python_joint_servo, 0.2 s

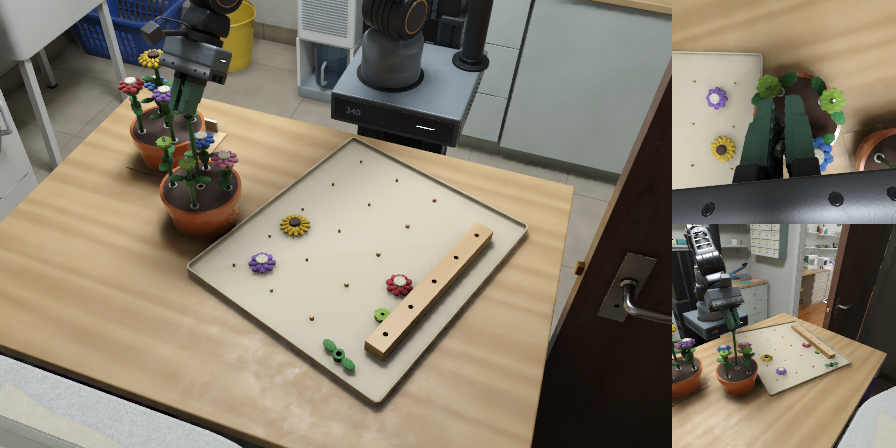R joints 22 22 85 15 37 156, 623 -198 258, 61 -8 -79, -13 -99 0, 7. Torso joints 509. Base. Camera 1383 331 898, -66 -23 -71, -34 94 2
arm.servo_j([0.386, 0.386, 1.480, 0.254, 0.646, 2.731])
arm.gripper.move(0.007)
torso.move(0.509)
base.move(0.000, 0.000, 0.000)

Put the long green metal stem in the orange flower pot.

arm.servo_j([0.386, 0.393, 1.494, 0.263, 0.627, 2.720])
arm.gripper.move(0.000)
